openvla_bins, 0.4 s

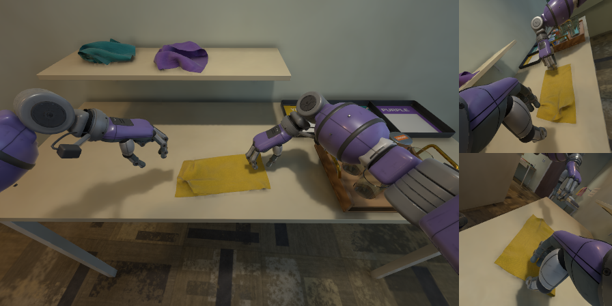R 106 35 608, -5 70 71, -99 3 -10, 28, tips 15 26 124, 23 69 125, 6 69 125, -10 40 65. L -202 12 493, 8 65 75, -79 50 -36, 40, tips 15 -19 125, 24 -74 126, 6 -75 125, -10 -40 66. Base. Head 0 46. Camera 1294, 0 -70 -72

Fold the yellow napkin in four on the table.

127 135 136 128 128 128 90 128 128 128 128 128 128 128 128 128 128 128 128 128 128 128 128 128 128 107 128 128 128 128 128 128 128 128 128 128 128 128 128 128 128 128 128
